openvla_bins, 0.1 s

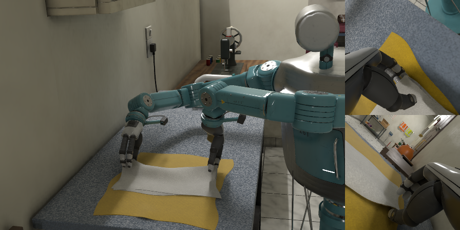R -128 146 1323, -7 99 -12, -23 -13 -97, 32, tips 15 23 124, 21 70 125, 5 70 125. L 115 152 1269, -19 98 -9, -21 -12 -97, 31, tips 15 -24 124, 21 -70 125, 4 -70 125. Camera 1399, -5 -95 -31

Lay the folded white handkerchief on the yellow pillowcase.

128 126 129 128 128 128 84 128 128 128 128 128 128 128 128 128 129 126 129 128 128 128 83 128 128 128 128 128 128 128 128 128
